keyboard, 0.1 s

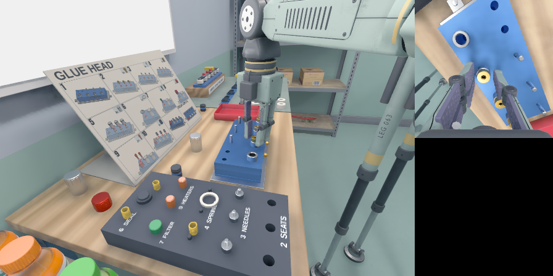R 106 232 430, 0 100 0, -67 0 74, 30. Base. Camera 277, -3 48 88, 100 6 0

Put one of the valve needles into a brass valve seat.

> r1 s1
